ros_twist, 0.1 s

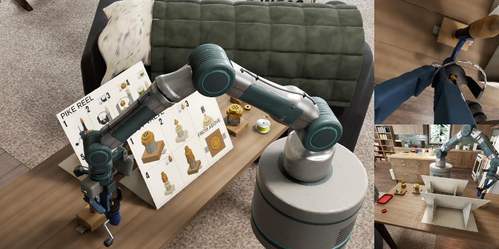R 375 542 154, 1 0 -100, 12 -99 0, 6. Base. Camera -522 1134 1410, 52 -55 -66, -70 -71 3

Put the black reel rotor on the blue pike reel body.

twist: {linear: {x: -0.001, y: -0.001, z: -0.019}, angular: {x: 0.00, y: 0.00, z: 0.00}}
gripper: {position: 0.000}
cmd_vel: {linear: {x: 0.000, y: 0.000}, angular: {z: 0.00}}
